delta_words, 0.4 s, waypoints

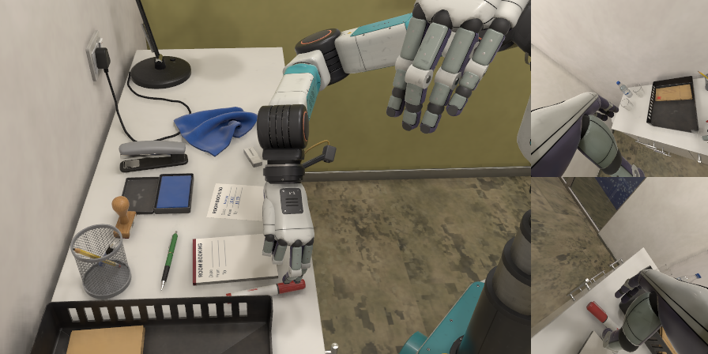R 34 655 584, -17 98 -5, 24 0 -97, 53, tips 15 11 122, 23 80 123, 6 80 123, -9 32 78, -18 32 70. L 154 242 429, 0 100 0, 68 0 73, 93, tips 15 10 122, 21 -103 119, 4 -105 123, -13 -106 119, -28 -102 98. Camera 724, 0 63 78, 100 0 0

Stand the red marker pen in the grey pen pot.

R right 4 down 20 near 1 close 13t500509500i500493500m500493500r500500499l500500500 L right 0
